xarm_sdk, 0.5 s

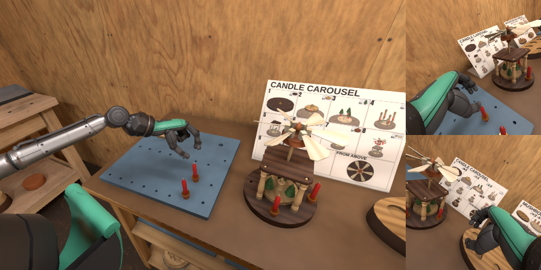R 504 -147 191, 10 26 -96, 90 38 20, 32, tips 15 23 124, 24 71 125, 6 70 125, -10 40 66, -21 39 60. L 420 347 151, 17 -43 -89, -94 19 -27, 26, tips 15 -27 124, 23 -67 125, 6 -68 125, -10 -40 66, -21 -39 60. Base. Head 36 32. Camera 108 53 509, 64 50 -58, 59 -80 -5
right.set_servo_cartesian([504.4, -147.3, 190.6, 168.0, -11.4, 115.5])
right.set_gripper_position(287)
right.move_thumb(15.3, 23.1, 123.9)
right.move_index(24.0, 70.7, 125.3)
right.move_middle(5.9, 70.3, 124.7)
right.move_ring(-9.7, 40.0, 66.4)
right.move_little(-21.0, 38.9, 59.7)
left.set_servo_cartesian([419.7, 347.3, 150.6, -163.1, -21.8, -107.6])
left.set_gripper_position(229)
left.move_thumb(15.3, -26.6, 124.3)
left.move_index(23.5, -67.2, 125.1)
left.move_middle(6.3, -67.5, 125.1)
left.move_ring(-9.9, -40.4, 65.9)
left.move_little(-21.2, -39.1, 59.6)
base.move(0.0, 0.0, 0.0)
head.move(36.5, 31.9)

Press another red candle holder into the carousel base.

right.set_servo_cartesian([455.8, -256.7, 265.0, 167.1, -5.5, 111.9])
right.set_gripper_position(288)
right.move_thumb(15.5, 23.2, 123.9)
right.move_index(24.2, 71.0, 125.4)
right.move_little(-21.6, 38.8, 59.7)
left.set_servo_cartesian([420.0, 345.9, 120.8, -162.7, -23.7, -107.8])
left.move_index(24.2, -67.7, 125.8)
left.move_middle(6.3, -67.7, 125.7)
left.move_ring(-10.0, -40.8, 65.8)
left.move_little(-20.6, -38.9, 59.2)
base.move(-0.1, 0.0, 0.0)
